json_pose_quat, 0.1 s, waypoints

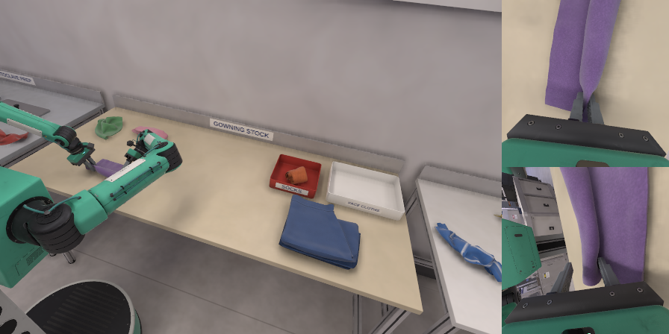R 540 -60 39, -77 22 -59, 61 -1 -79, 50. L 543 128 26, 22 -21 -95, -97 3 -23, 10. Base. Camera -236 -860 901, 76 18 -62, 29 -96 7
{"right": {"position": [0.540, -0.060, 0.039], "rotation": [0.380, -0.670, -0.591, 0.241], "gripper": 0.050}, "left": {"position": [0.543, 0.128, 0.026], "rotation": [0.007, -0.679, 0.719, -0.151], "gripper": 0.010}, "base": [0.000, 0.000, 0.000]}

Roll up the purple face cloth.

{"right": {"position": [0.539, -0.061, 0.043], "rotation": [0.379, -0.671, -0.591, 0.237], "gripper": 0.060}, "left": {"position": [0.543, 0.128, 0.025], "rotation": [0.007, -0.679, 0.718, -0.151], "gripper": 0.007}, "base": [0.000, 0.000, 0.001]}
